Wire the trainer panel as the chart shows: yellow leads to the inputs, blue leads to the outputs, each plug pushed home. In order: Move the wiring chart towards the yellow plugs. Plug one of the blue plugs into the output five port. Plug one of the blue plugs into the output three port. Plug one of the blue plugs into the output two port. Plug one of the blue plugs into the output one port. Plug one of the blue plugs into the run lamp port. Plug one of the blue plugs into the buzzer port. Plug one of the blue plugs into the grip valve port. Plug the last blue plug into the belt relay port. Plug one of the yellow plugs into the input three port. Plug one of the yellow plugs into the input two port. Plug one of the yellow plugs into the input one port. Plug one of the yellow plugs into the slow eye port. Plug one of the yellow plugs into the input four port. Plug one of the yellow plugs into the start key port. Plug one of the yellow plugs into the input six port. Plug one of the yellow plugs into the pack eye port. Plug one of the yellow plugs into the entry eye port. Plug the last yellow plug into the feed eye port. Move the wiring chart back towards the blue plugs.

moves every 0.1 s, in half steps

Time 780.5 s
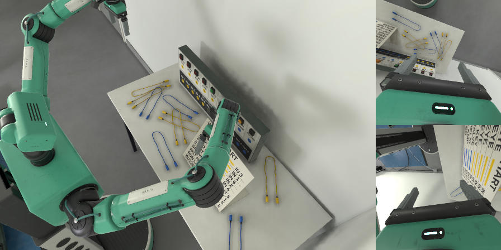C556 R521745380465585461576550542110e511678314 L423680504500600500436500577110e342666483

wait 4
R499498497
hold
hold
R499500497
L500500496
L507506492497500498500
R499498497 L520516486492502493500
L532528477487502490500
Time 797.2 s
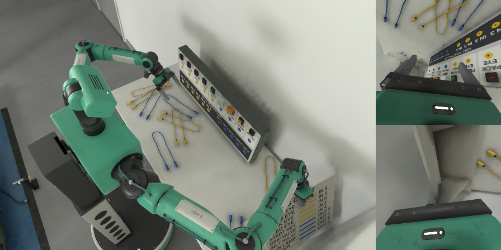C556 R621770330537586465459549577003e540710278 L482768485556577468550500587110e362733528

R522496478498486499500
R516496484498488499500
R510494490500492500500
R506494494
R499496497499498497500
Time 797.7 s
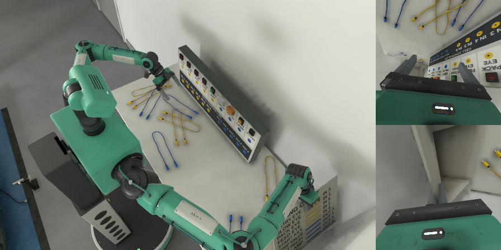C556 R625770326540586468453549573003e539712276 L482768485556577468550500587110e362733528

R497496501
hold
hold
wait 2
R495494501
hold
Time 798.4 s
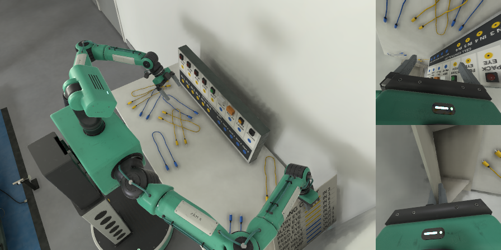C556 R625770326541585468453550573003e539712276 L482768485556577468550500587110e362733528

hold
R497494501
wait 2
R496500500
R496504500
R496508500
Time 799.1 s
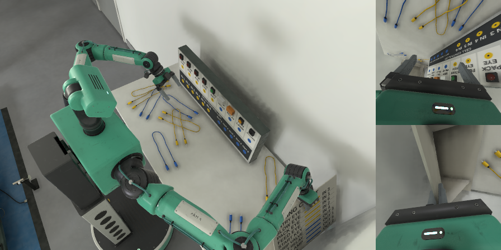C556 R625771326541585468453550573003e539712276 L482768485556577468550500587110e362733528

R497508501e505492507
R497508501
R497506501
R496508500
R496506500
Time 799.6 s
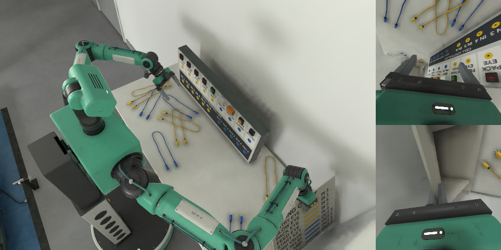C556 R625774327541585468453550573003e539711277 L482768485556577468550500587110e362732528

R497506498
R498506499
R497506501
R496506500
R496508500e504510505
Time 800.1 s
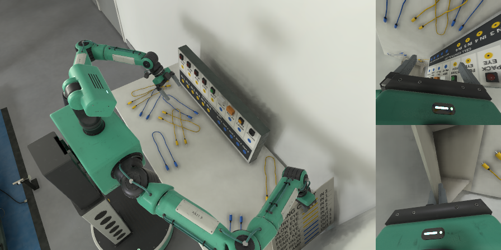C556 R625777326541585468453550573003e539712277 L482768485556577468550500587110e362732528

R496508500
R496506500
R497502501
R497502501
R497502501
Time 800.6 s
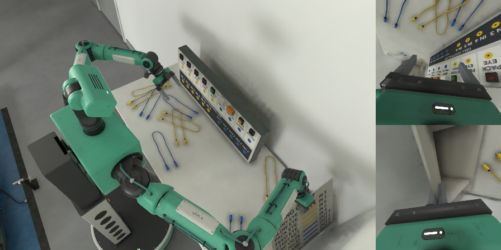C556 R625779326541585468453550573003e540714277 L482768485556577468550500587110e362732528

R497502501
R496502500
R496502500
R496502500
R497500501
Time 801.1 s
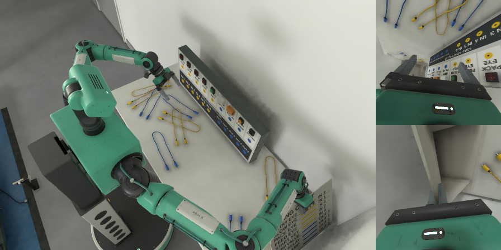C556 R625781326541585468453550573003e540714277 L482768485556577468550500587110e362732528

R497500501
R497496501
hold
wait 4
R498498499500500500536
hold
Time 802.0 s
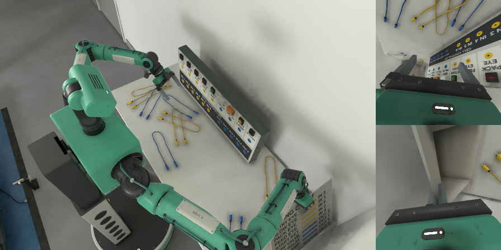C556 R625781327541585468453550573008e540714277 L482768485556577468550500587110e362732528

hold
R496496500
hold
hold
R497496501
R495492504
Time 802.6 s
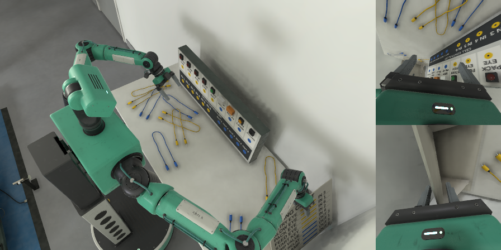C556 R625781326541585468453550573039e540714277 L482768485556577468550500587110e362732528

R493482508
R487466515
R483450522
R476436530
R471432534502498501500
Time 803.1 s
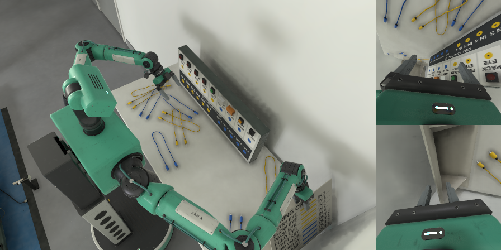C556 R622771331541585468453550573039e540712277 L482768485556577468550500587110e362732528

R466444531505494503500
R460460525508490507500
R452480519513486510500
R448492514516482512500
R443502511518480513500
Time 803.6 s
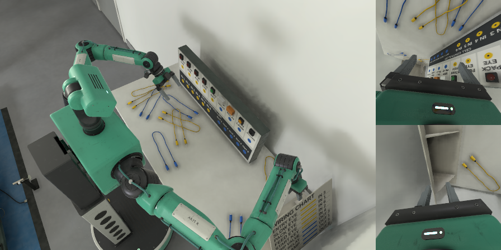C556 R611762338538590480443540572039e536713272 L482768485556577468550500587110e362732528

R442504513519480515500
R440504512519480515500
R443502511520478514500
R441502510520478514500
R441502510519480515500
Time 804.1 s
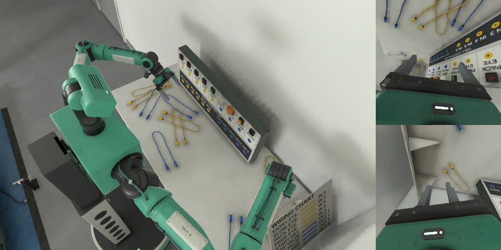C556 R596764341528596503426520564039e528719262 L482768485556577468550500587110e362732528

R440502512519480515500
R438506511518478513500
R439514506518478508500
R438522499519480507500e454536467
R438534492520480502500
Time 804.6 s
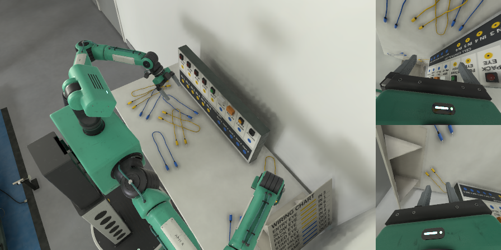C556 R580767342516596523413502550039e518726254 L482768485556577468550500587110e362732528

R437542489523480497500
R434552483522480494500
R435554481523480492500e412552461
R437554482521480491500
R436554484521480491500
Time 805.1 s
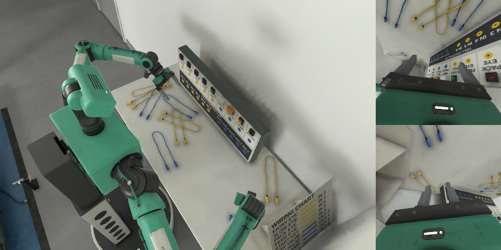C556 R564781338515588544406499533039e496739243 L482768485556577468550500587110e362732528

R441558482520482493500e415544479
R452562484519484495500
R466570487515486495500e446532494
R480574491511490497500
R492580493508494498500e486520504
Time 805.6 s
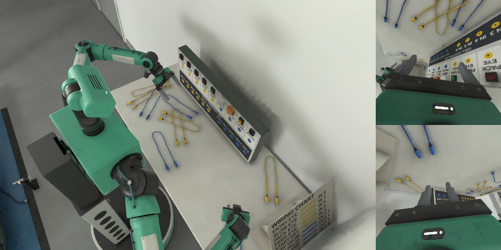C556 R554797335512580558402500520039e479748240 L482768485556577468550500587110e362732528

R501582494505494499500
R503572495505494499500e505520507
R501560494505496499500
R500542496
R499524497
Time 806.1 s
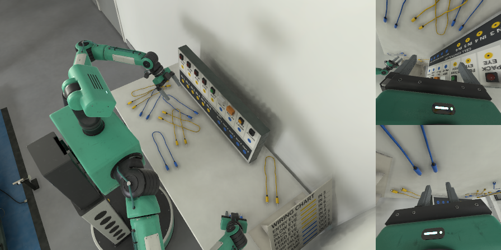C556 R554817334510577563401500516039e479752241 L482768485556577468550500587110e362732528

R498510499500500500500
hold
hold
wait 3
R500498500
hold
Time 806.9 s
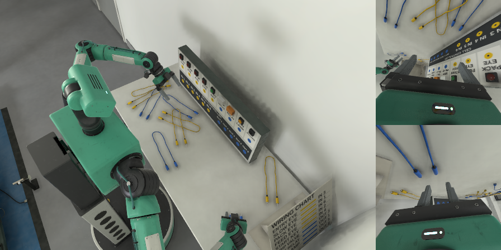C556 R554818334510577563401500516039e479753241 L482768485556577468550500587110e362732528

hold
hold
R498500499500500500503
R498506499
R498510499500498500495
R498510499e501510503
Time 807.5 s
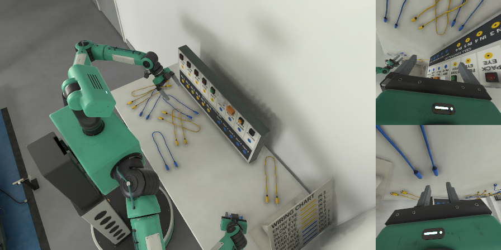C556 R554820334509577563401500515036e480753241 L482768485556577468550500587110e362732528

R500510500
R500510500
R499510502
R497510501
R498508499501498498503
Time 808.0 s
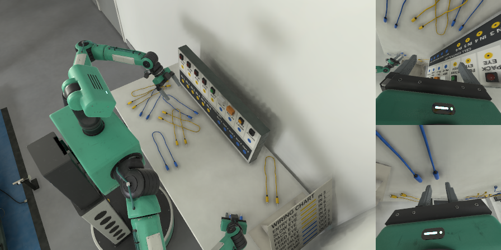C556 R555823334509577564401500515036e481754242 L482768485556577468550500587110e362732528

R499506497e524466495
R499508497500500500495e549428491
R500512500500500500500e563418495
R499512502e549444503
R499510502e532468505
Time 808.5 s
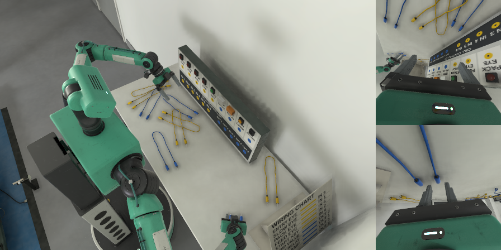C556 R555826334509576564401500514034e491741241 L482768485556577468550500587110e362733528

R498508499e525480505
R497512498500498500500e527480506
R500508500e530478508
R500508500e527478509
hold
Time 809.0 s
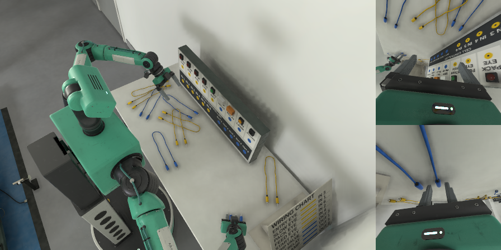C556 R555829334508576564401500513034e497735243 L482768485556577468550500587110e362733528

R497502501
Re511494504
R498500499
R498502499
Re511492504
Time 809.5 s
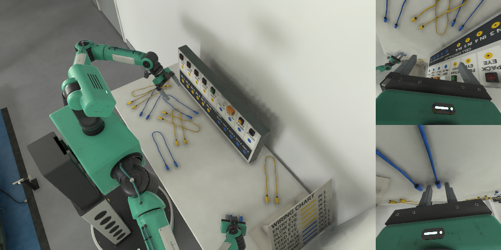C556 R555830334508576564401500513034e498734243 L482768485556577468550500587110e362732528

R497500501
R498502499
R500502500
hold
R497502501
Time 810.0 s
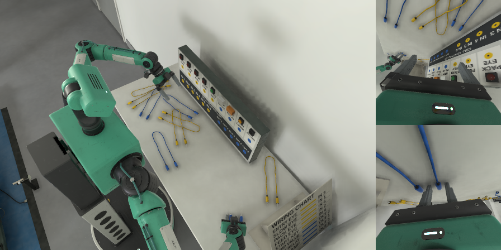C556 R555831334508576564401500513034e500733244 L482768485556577468550500587110e362732528

hold
R498498499
hold
hold
R497498501
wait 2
R498498496500500500494e508488502
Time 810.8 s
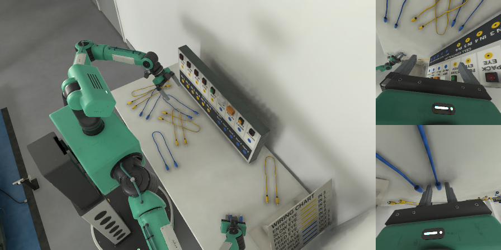C556 R555831334508576564401500513034e501732244 L482768485556577468550500587110e362732528

R497496494500500500466
hold
hold
hold
hold
hold
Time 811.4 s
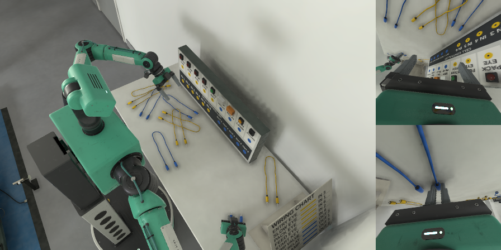C556 R555831333508576564401500513012e501731244 L482768485556577468550500587110e362732528

R497490501e506490501
R498480503
R498464508e503476499
R499450513500502500500e503468499
R498448527500506500500e514460504
